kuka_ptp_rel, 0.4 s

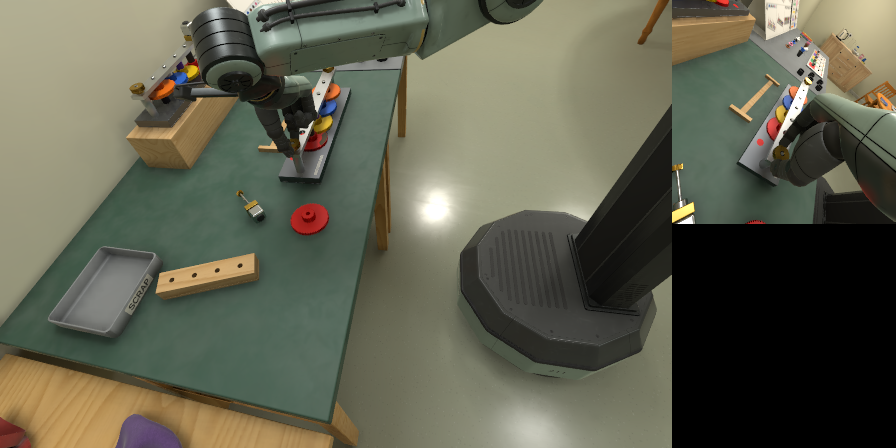R joints -27 48 47 -35 -110 109, 697 185 917, 0 0 -100, 0 -100 0, 10, tips 19 35 149, 21 77 150, 8 52 88, -13 49 78. Torso joints 680. Base. Camera 450 665 1310, 24 -58 -78, -97 -20 -15

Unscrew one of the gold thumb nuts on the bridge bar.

PTP_REL {A1 -0.38, A2 -3.97, A3 7.75, A4 -2.09, A5 1.61, A6 -9.23}
GRIP(0.0)
SET_thumb({thumb_x 0.5, thumb_y 4.8, thumb_z -1.5})
SET_index({index_x 0.9, index_y -4.9, index_z -1.5})
SET_middle({middle_x 0.1, middle_y 0.2, middle_z -4.7})
SET_ring({ring_x 0.0, ring_y 0.1, ring_z -3.7})
